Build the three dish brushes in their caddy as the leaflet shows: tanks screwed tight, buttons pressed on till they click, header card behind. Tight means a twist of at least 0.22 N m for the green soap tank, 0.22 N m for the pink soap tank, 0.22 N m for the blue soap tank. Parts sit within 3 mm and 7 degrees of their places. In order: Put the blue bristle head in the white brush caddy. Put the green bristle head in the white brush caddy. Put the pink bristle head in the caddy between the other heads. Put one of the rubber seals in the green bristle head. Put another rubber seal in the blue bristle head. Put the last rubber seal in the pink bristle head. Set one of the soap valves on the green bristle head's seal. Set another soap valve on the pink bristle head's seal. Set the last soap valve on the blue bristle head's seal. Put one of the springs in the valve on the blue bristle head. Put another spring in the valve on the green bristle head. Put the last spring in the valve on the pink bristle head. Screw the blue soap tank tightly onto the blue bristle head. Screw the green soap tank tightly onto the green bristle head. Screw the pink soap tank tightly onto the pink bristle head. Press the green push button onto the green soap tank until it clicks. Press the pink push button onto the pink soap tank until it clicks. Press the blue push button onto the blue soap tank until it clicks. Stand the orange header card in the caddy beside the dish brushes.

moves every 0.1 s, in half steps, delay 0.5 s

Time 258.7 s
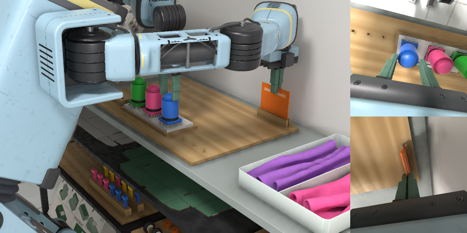C522 R574625605500600501582499557002e538575537 L497623591500600501444500583048e458560657

R429480512496500502500 L456488596
R408490514 L458494597
R398496515495500504500 L458498597
R396498513 L458502597e418508555
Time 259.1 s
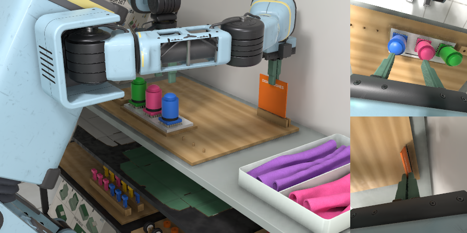C522 R570618606500600500582499557002e538571536 L492613604501600500444500583060e448554668

R395500515495500504500 L458506597e410506553
R397502516497500505500 L458508597
R397506516497500505500 L458510597
R397504516495500504500 L458512597
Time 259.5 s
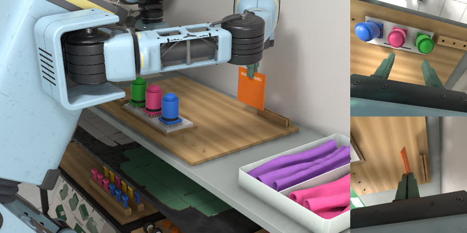C522 R551615609499600498582502557002e538571535 L482611625501600500444500583060e431556684

R395506515495500504500 L459516591
R398506515495500504500 L462516583
R403508514497500505500 L471516563e442510511
R416512513498500503500 L483516539
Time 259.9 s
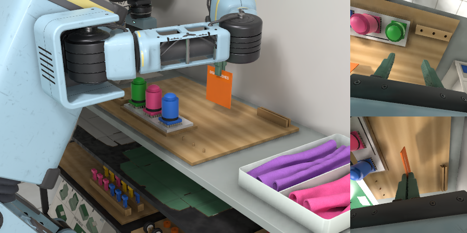C522 R529616612497600495582505556002e537571539 L473613647501600500444500583060e412559694

R441518508496500502500 L494510520
R468520505
R486512503
hold
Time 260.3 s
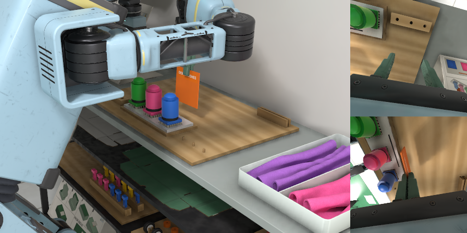C522 R506617616495599491582509556002e534572548 L465616664501600500444501583060e395563698

hold
hold
R501502498
R501508498502502501500
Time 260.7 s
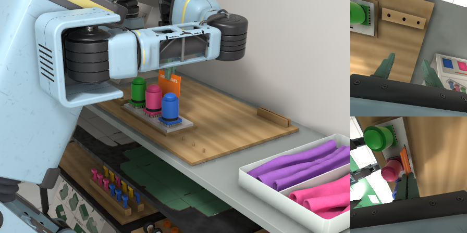C522 R497621617494599490582511556002e531574552 L464618667501600500444500583060e394564698

R501512498
R500508500
R502504501
R503502502
R505502503
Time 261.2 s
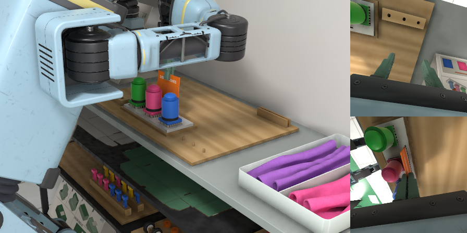C522 R497621617493599490582511556002e531575552 L464617667501600500444500583060e394564698

hold
R502502504
R499502504
R495504504
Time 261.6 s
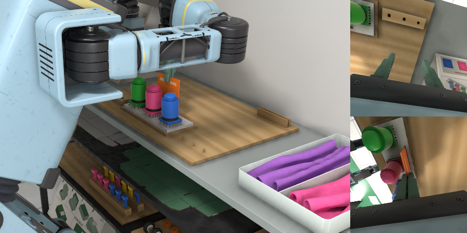C522 R497623617493599490583511555002e532575552 L464617667501600500444500583060e394564698

R494506501502502497500
R494506498503502495500
R495506497508500496500
R496506495509500497500
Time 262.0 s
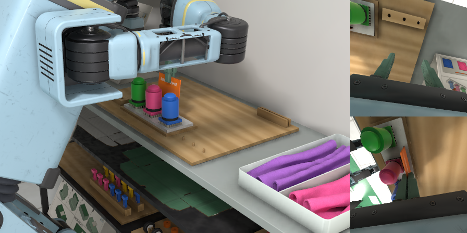C522 R498623617493599490582512555002e531576552 L464617667501600500444500583060e394564698

R497506493508500498500
R497506493507502497500
R497506493508502496500e506496487
R496506492508500496500
